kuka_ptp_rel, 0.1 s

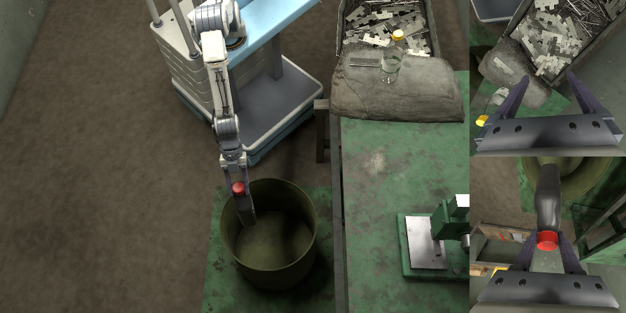R joints 39 44 102 -3 5 3, 724 -539 764, 39 -31 -87, 63 78 0, 41. L joints 26 11 100 0 69 -26, 622 354 986, 0 0 -100, 0 100 0, 80. Torso joints 583. Camera 1280 -760 1995, -47 21 -86, 64 75 -16

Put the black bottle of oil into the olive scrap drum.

R: PTP_REL {A1 -0.01, A2 -0.09, A3 -0.01, A4 -0.05, A5 0.10, A6 0.05}
R: GRIP(34.0)
L: PTP_REL {A1 0.01, A2 -0.29, A3 -1.53, A4 0.00, A5 1.83, A6 -0.01}
SET_torso({t1 -9.7})
